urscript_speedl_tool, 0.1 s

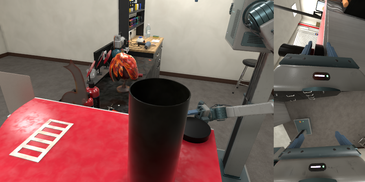R 486 33 1700, 0 100 0, 25 0 97, 110. L 256 548 771, -96 0 -26, -4 99 13, 50. Camera 566, 2 46 89, 100 -3 0

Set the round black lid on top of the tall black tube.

speedl(in_tool([0.000, 0.000, 0.000, 0.00, 0.00, 0.00]), a=5) # right
rq_move(0) # right
speedl(in_tool([0.000, 0.004, -0.004, 0.00, 0.00, 0.00]), a=5) # left
rq_move(139) # left
